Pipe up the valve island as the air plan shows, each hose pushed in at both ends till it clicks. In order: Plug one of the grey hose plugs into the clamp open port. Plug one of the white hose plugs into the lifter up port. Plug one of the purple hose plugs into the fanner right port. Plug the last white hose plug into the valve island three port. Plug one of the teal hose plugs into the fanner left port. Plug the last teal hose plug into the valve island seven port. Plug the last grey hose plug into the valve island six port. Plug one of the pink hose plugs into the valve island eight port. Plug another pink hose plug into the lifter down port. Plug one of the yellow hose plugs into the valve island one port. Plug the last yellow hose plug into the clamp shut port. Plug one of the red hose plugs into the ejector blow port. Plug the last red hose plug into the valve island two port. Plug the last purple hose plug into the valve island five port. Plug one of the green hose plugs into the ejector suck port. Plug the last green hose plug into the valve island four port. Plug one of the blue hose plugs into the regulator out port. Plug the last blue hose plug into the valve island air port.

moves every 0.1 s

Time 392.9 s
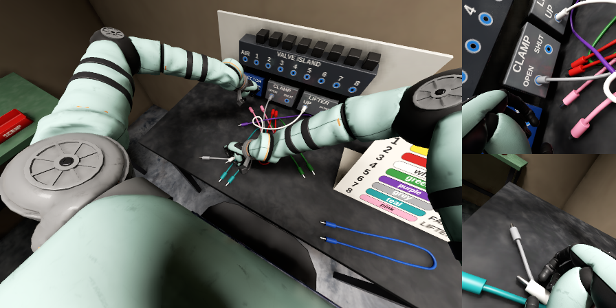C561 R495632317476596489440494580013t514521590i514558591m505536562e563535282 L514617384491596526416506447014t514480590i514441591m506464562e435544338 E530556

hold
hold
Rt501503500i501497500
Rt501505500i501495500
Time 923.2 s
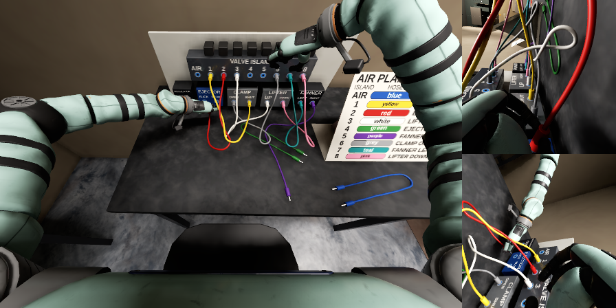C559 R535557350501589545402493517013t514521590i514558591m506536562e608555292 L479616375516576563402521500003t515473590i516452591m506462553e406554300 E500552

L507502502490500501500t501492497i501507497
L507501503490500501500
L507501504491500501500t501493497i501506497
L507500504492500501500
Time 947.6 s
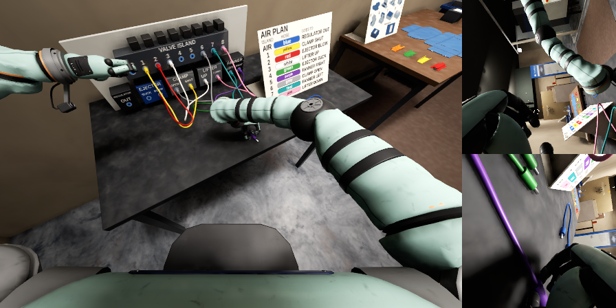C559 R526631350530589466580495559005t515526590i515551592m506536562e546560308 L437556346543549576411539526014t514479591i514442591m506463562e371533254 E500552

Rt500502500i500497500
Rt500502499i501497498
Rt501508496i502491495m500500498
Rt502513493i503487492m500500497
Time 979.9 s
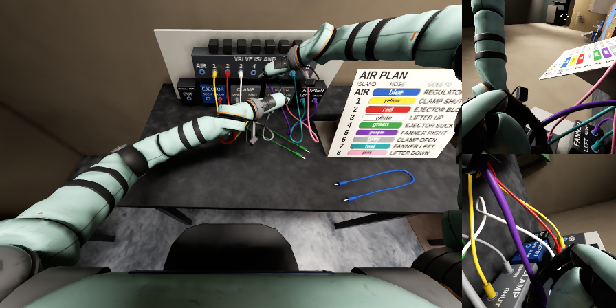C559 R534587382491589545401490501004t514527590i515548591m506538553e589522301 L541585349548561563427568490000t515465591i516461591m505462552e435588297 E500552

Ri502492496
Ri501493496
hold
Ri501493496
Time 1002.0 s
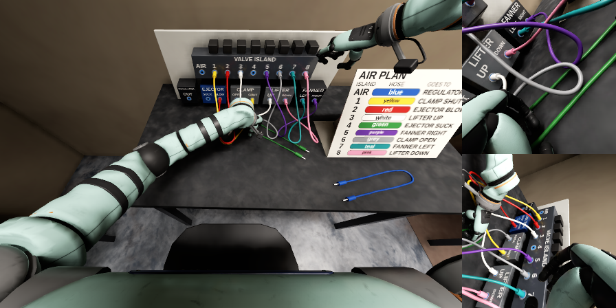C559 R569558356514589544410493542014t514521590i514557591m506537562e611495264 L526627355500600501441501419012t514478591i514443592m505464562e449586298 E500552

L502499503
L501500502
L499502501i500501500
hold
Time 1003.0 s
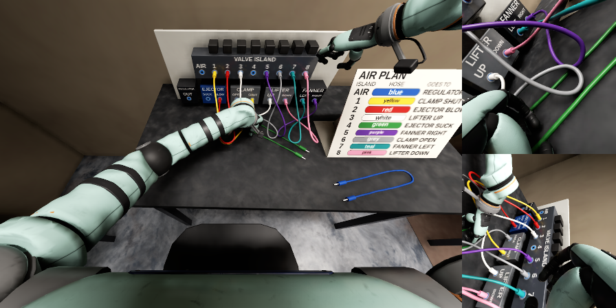C559 R569558356514589544410493542014t514521590i514557591m506537562e611495264 L527629357500600501441501419012t514478591i514443592m505464562e451586298 E500552

L499500498
L499500498
L499500499
L499500499
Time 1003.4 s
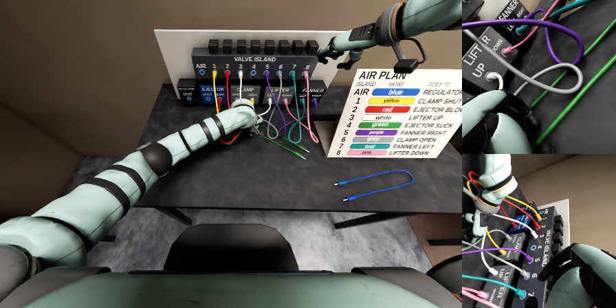C559 R569558356514589544410493542014t514521590i514557591m506537562e611495264 L527629357500600501441501419012t514478591i514443592m505464562e451586297 E500552

L499500499
L499501499
hold
L499500499
L499500499
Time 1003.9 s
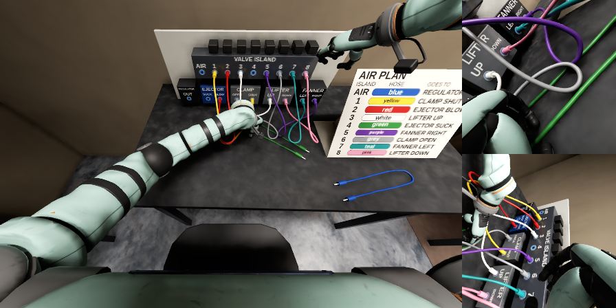C559 R569558356514589544410493542014t514521590i514557591m506537562e611495264 L527630357500600501441501419012t514478591i514443591m505464562e451587297 E500552

L499498499
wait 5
Lt500498500i500502500
Lt500495500i500505500
hold
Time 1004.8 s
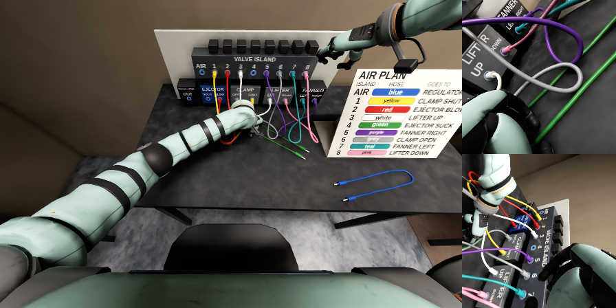C559 R569558356514589544410493542014t514521590i514557591m506537562e611495264 L527630357500600501441501419009t514476591i514445592m505464562e451587297 E500552

Li500505500
Li501505500
Lt500499500i500505500
Lt500498500i500505500
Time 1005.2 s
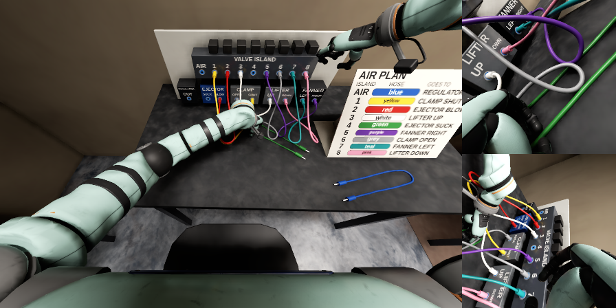C559 R569558356514589544410493542014t514521590i514557591m506537562e611495264 L527630357500600501441501419003t514473591i515451592m505464562e451587297 E500552

Lt500498500i500505500
Lt501496500i501505500
Lt501496499i501505499
Lt500495500i501505499
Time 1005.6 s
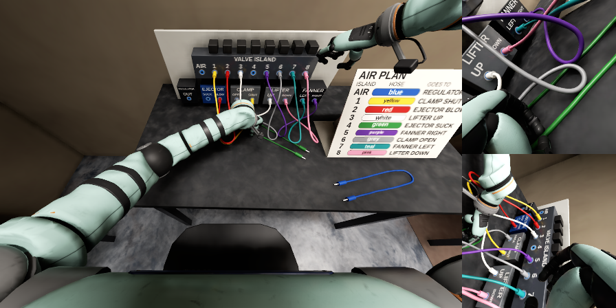C559 R569558356514589544410493542014t514521590i514557591m506537562e611495264 L527630357500600501441501419000t515471591i516456592m505464562e451587297 E500552

Lt500495499
Lt501495497i501505497
Lt501488493i502512492m500500498
Lt502482488i503517487m500500497
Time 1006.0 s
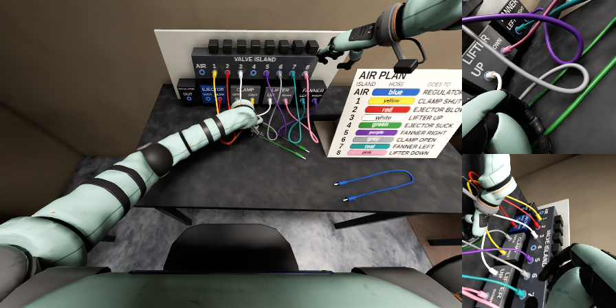C559 R569558356514589544410493542014t514521590i514557591m506537562e611495264 L527630357500600501441501419000t515470591i516456592m505463561e451586297 E500552

hold
Lm500500497
hold
Lm500500497
hold
Lm500500497
hold
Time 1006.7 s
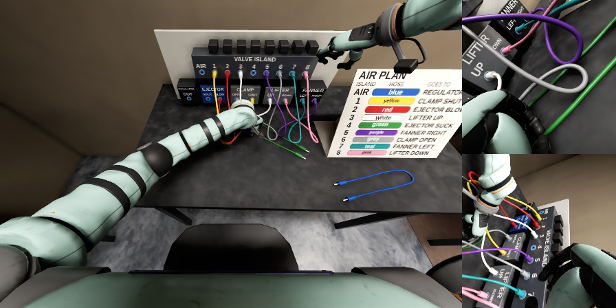C559 R569558356514589544410493542014t514521590i514557591m506537562e611495264 L527630357500600501441501419000t515470591i516456592m505463555e451587297 E500552

L498497498m500500498
L498495497m500499498
L498493497
L497493497
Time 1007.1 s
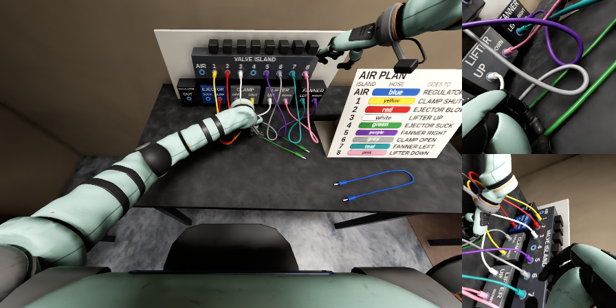C559 R569558356514589544410493542014t514521590i514557591m506537562e611495264 L526628356500600501441501419000t515470591i516456592m505462553e450587297 E500552

L496495496
L496497495
L496498495
L496498495
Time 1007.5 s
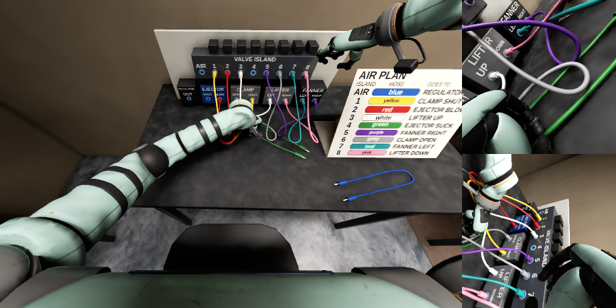C559 R569558356514589544410493542014t514521590i514557591m506537562e611495264 L525628354500600501441501419000t515470591i516456592m505462553e448587297 E500552

L496498495
L496498495
L496498494
L496498494499501500500
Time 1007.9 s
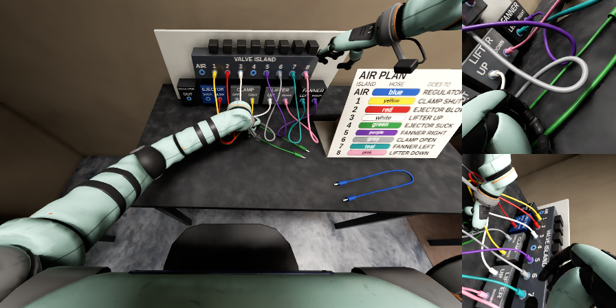C559 R569558356514589544410493542014t514521590i514557591m506537562e611495264 L524628352500600501441501419000t515470591i516456592m505462553e446589296 E500552

L496498494
L496498494
L497498494
L496498495
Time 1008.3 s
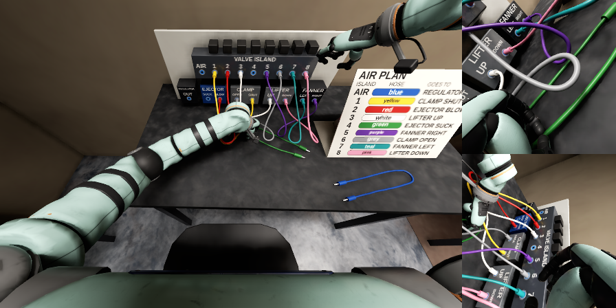C559 R569558356514589544410493542014t514521590i514557591m506537562e611495264 L522628350500600501441500420000t515470591i516456592m505462553e444590296 E500552

L496498494
L496498494
L497498494
L498498494500501500500
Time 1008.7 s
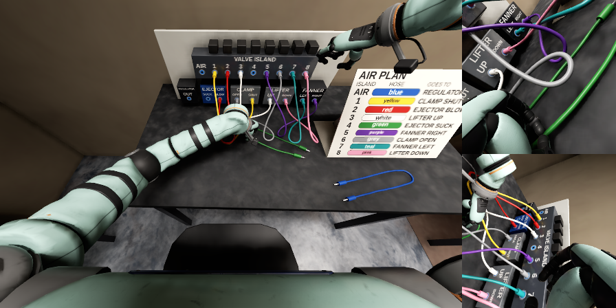C559 R569558356514589544410493542014t514521590i514557591m506537562e611495264 L521627348500600500441500420000t515470591i516456592m505462553e442591295 E500552

L498498494
L498498493
L498498493
L498498494
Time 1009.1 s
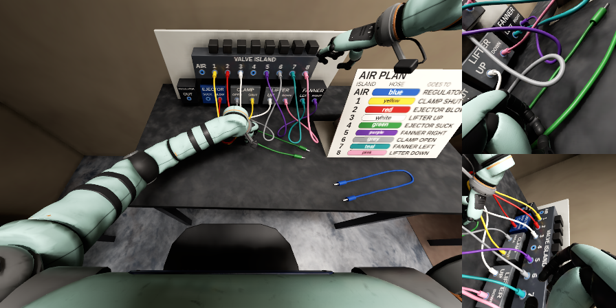C559 R569558356514589544410493542014t514521590i514557591m506537562e611495264 L521627346500600500440500420000t515470591i516456592m505462553e441592294 E500552

L497498494
L497498494
L498498494
L499498493
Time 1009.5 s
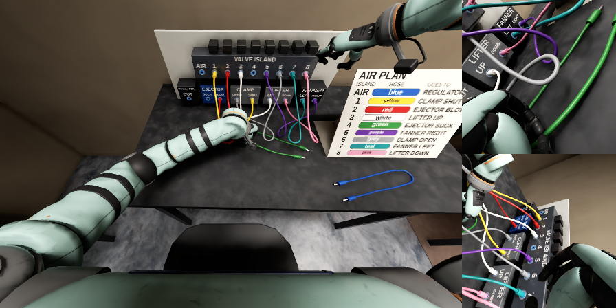C559 R569558356514589544410493542014t514521590i514557591m506537562e611495264 L520627343500600501440500420000t515470591i516456592m505462553e439593294 E500552

L499498493500501500500
L498498494
L498498494
L498498493
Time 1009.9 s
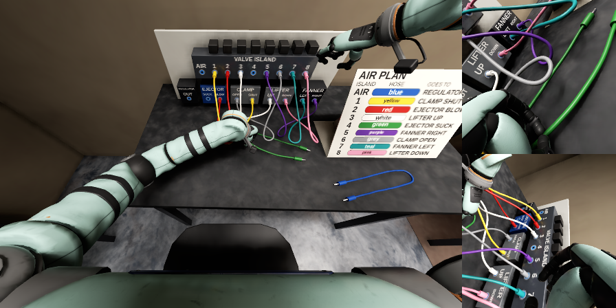C559 R569558356514589544410493542014t514521590i514557591m506537562e611495264 L520627341500600501439500420000t515470591i516456592m505462553e438593293 E500552

L498498493
L498498494
L498498494
L498498494
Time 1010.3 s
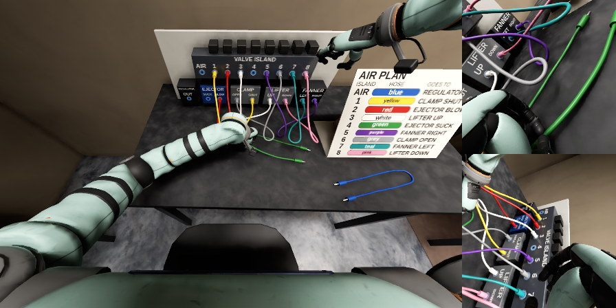C559 R569558356514589544410493542014t514521590i514557591m506537562e611495264 L519627338500600501439500420000t515470591i516456592m505462553e437594292 E500552

L499498494
L499498493
L499498493
L499498494500501500500
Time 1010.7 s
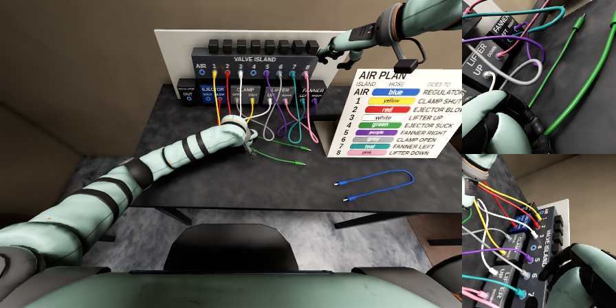C559 R569558356514589544410493542014t514521590i514557591m506537562e611495264 L519626336500600501439500421000t515470591i516456592m505462553e437595291 E500552

L499498496
hold
hold
L499498499
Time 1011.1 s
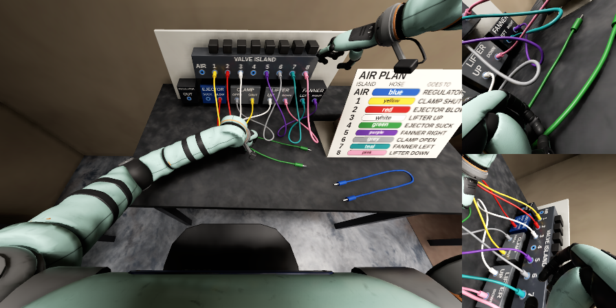C559 R569558356514589544410493542014t514521590i514557591m506537562e611495264 L519626335500600500439500421000t515470591i516456592m505462553e436595291 E500552

B494506498
B483516495
B473526492
B468531491
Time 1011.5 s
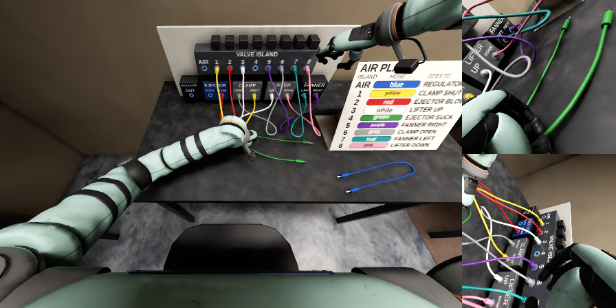C559 R568558355513589543410493542014t514521590i514557591m506537562e610495264 L518626334499600500439500421000t515470591i516456592m505462553e435595291 E500552

L495496494501500499500 B468531491
B473526493
B483515495
L505502506
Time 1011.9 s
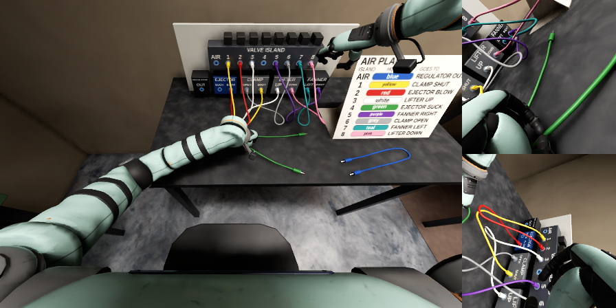C558 R570556357514588544410494542014t514521590i514557591m506537562e614496268 L520626337501600501439502421000t515470591i516456592m505462553e439596294 E500552

hold
hold
hold
hold
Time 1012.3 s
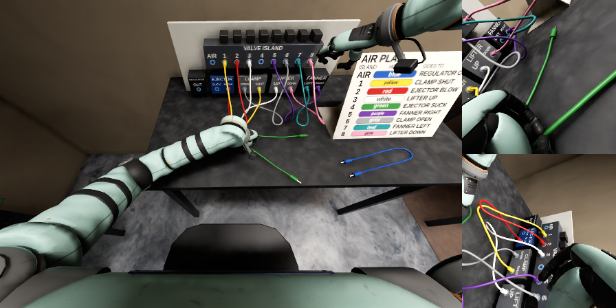C559 R569558356513589544410493542014t514521590i514557591m506537562e610495264 L519627335500600500439500421000t515470591i516456592m505462553e435595290 E500552

hold
hold
hold
hold
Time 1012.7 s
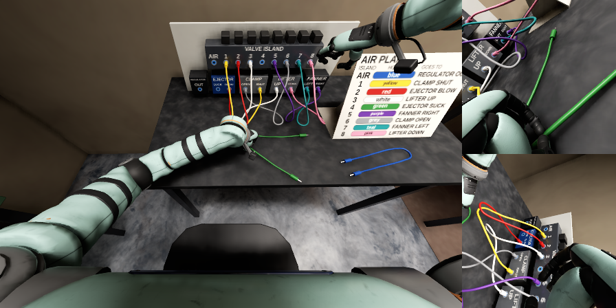C559 R569558356514589544410493542014t514521590i514557591m506537562e611495265 L519626335500600501439500421000t515470591i516456592m505462553e436596291 E500552

hold
hold
hold
hold
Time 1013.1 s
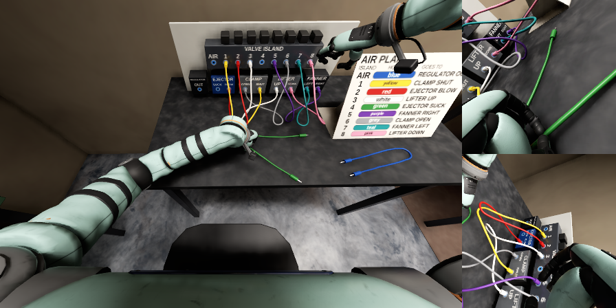C559 R569558356514589544410493542014t514521590i514557591m506537562e611495264 L519626335500600501439501421000t515470591i516456592m505462553e436596291 E500552

hold
L494500496500498500500
L486501493499495501500
L479501491499493501500
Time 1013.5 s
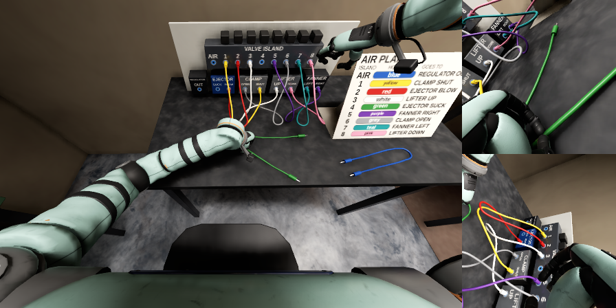C559 R569558356514589544410493542014t514521590i514557591m506537562e611495264 L515627333499600500443499418000t515470591i516456592m505462553e434597290 E500552

L474501490499492501500
L472501492498491501500
L471500496498490501500
L472499498498490501500
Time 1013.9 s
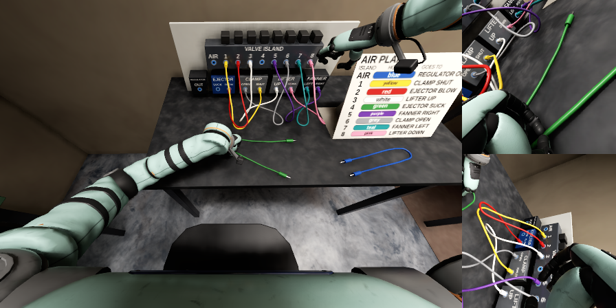C559 R569558356514589544410493542014t514521590i514557591m506537562e611495265 L505628331499600498454497411000t515470591i516456592m505462553e426600285 E500552

L472498498498491501500
L471498498498492502500
L470498500498492502500t503482488
L471498502498493501500
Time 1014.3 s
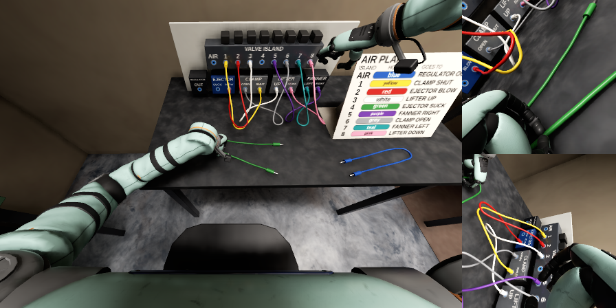C559 R569558356514589544410493542014t514521590i514557591m506537562e611495264 L490627331497600494467493406000t515470591i516456592m505462553e419600282 E500552

L472497504498494500500
L472497507498495501500
L473498509499496501500
L474498510499496501500
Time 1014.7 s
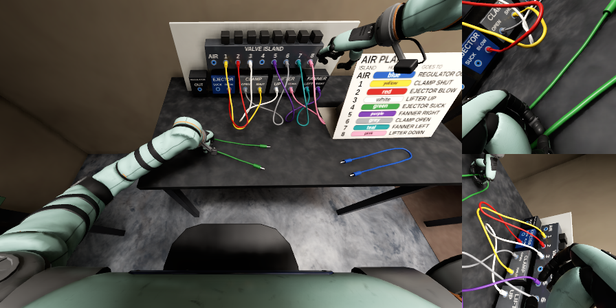C559 R569558356514589544410493542014t514521590i514557591m506537562e611495264 L478627334497600491474491404000t515470591i516456592m505462553e411599279 E500552

L474498510498496501500
L473497510499495501500
L472498509499495500500
L472499508499495500500
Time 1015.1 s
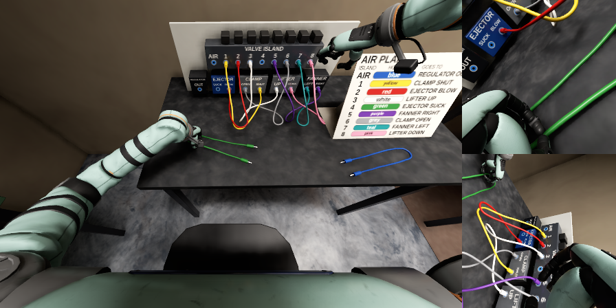C559 R569558356514589544410493542014t514521590i514557591m506537562e611495264 L466627339497599489481489402000t514470591i516456592m505462553e405596278 E500552

L472499508499495501500
L472498508500495501500
L473498507500495500500
L475499505500495500500
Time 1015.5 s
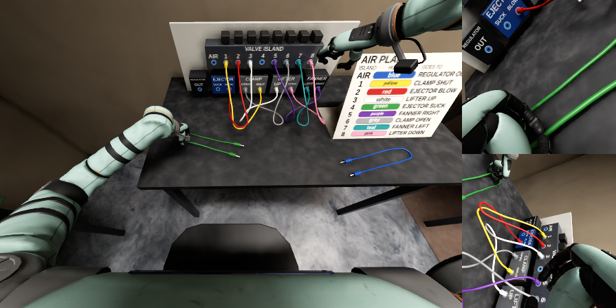C559 R569558356514589544410493542014t514521590i514557591m506537562e611495264 L455626342498599488488488401000t514470591i516456592m505462553e399593275 E500552

L478499505500496500500
L484499504500497500500
L488498502500498500500
L494498501
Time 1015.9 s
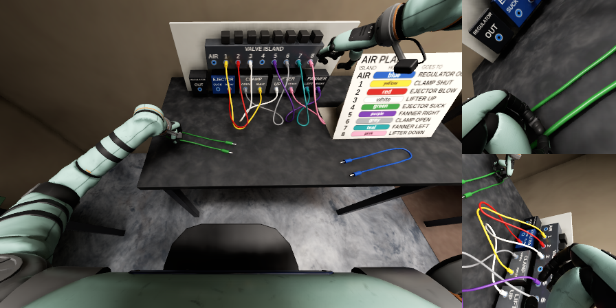C559 R569558356514589544410493542014t514521590i514557591m506537562e611495264 L447626344499599488493487401000t514470591i516456592m505462553e396592273 E500552

hold
hold
hold
L494499497500498500500
L487499496500497500500
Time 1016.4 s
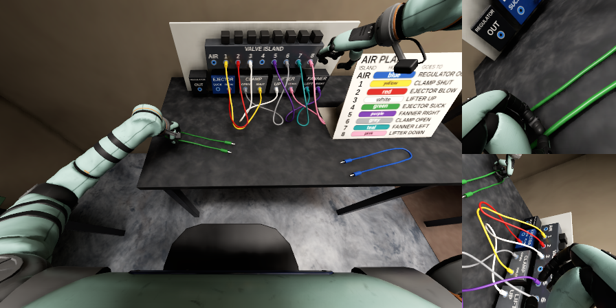C559 R569558356514589544410493542014t514521590i514557591m506537562e611495264 L445627344499599487495487401000t514470591i516456592m505462553e395591272 E500552

L482499493501496500500
L479500490501494500500
L479500487501493500500
L481500485501493500500
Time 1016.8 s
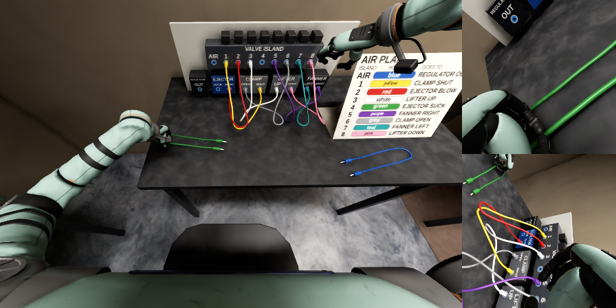C559 R569558356514589544410493542014t514521590i514557591m506537562e611495264 L437627339500599489504489401000t514470591i516456592m505462553e389591266 E500552

L484500482501494500500
L487500479502494501500
L491501477502493501500
L493501475501493500500
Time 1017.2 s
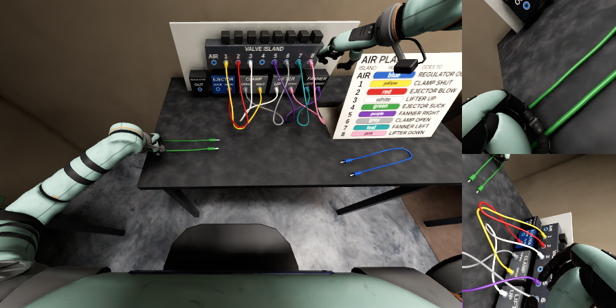C559 R569558356514589544410493542014t514521590i514557591m506537562e611495265 L432628330501600492514492401000t514470591i516456592m505462553e384590257 E500552

L495501475501493500500
L497501476502493501500
L499500478502494501500
L499500481501495500500
